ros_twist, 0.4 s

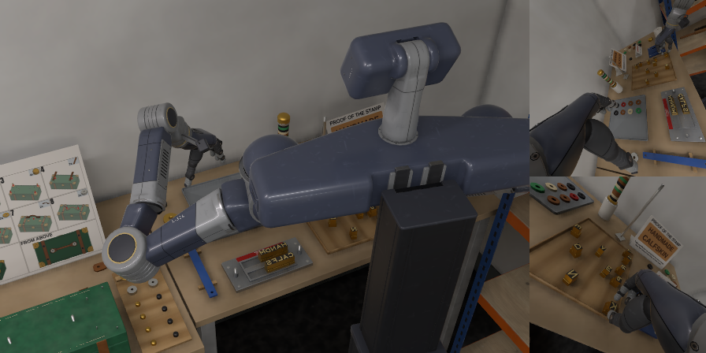R 383 -197 846, 0 0 -100, 99 16 0, 10, tips 15 29 124, 16 65 126, 6 44 74, -10 40 66, -21 39 59. L 404 301 1106, -1 0 -100, -63 78 0, 96, tips 15 12 123, 21 -106 124, 4 -106 125, -13 -107 122, -28 -104 102. Base. Camera -804 438 2147, 73 -17 -66, -23 -97 0

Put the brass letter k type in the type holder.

right_twist: {linear: {x: -0.001, y: 0.000, z: -0.016}, angular: {x: 0.01, y: 0.01, z: 0.01}}
right_gripper: {position: 0.010}
right_thumb: {thumb_x: 0.000, thumb_y: 0.000, thumb_z: 0.000}
right_index: {index_x: 0.000, index_y: 0.000, index_z: 0.000}
right_middle: {middle_x: 0.000, middle_y: 0.000, middle_z: 0.000}
right_ring: {ring_x: 0.000, ring_y: 0.000, ring_z: 0.000}
right_little: {little_x: 0.000, little_y: 0.000, little_z: 0.000}
left_twist: {linear: {x: 0.000, y: 0.000, z: 0.000}, angular: {x: 0.00, y: 0.00, z: 0.00}}
left_gripper: {position: 0.096}
left_thumb: {thumb_x: 0.000, thumb_y: 0.000, thumb_z: 0.000}
left_index: {index_x: 0.000, index_y: 0.000, index_z: 0.000}
left_middle: {middle_x: 0.000, middle_y: 0.000, middle_z: 0.000}
left_ring: {ring_x: 0.000, ring_y: 0.000, ring_z: 0.000}
left_little: {little_x: 0.000, little_y: 0.000, little_z: 0.000}
cmd_vel: {linear: {x: 0.000, y: 0.000}, angular: {z: 0.000}}
